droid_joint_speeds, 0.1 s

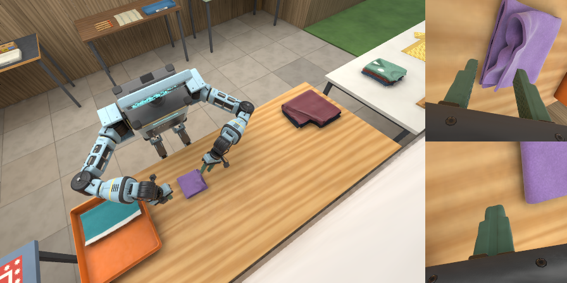R joints 118 46 -84 101 99 -82 -126, 521 -182 882, -3 27 -96, 0 96 27, 0. L joints 99 40 -70 110 91 -68 64, 484 58 864, 0 -59 -81, 0 -81 59, 44. Torso joints 345. Base. Camera 969 -97 1874, -52 24 -82, 52 85 -8

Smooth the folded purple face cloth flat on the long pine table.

[0.00, 0.00, 0.00, 0.00, 0.00, 0.00, 0.00, 1.00, 0.10, 0.03, -0.11, 0.00, 0.07, 0.08, -0.01, 0.60, -0.001, 0.000, 0.000, 0.00]
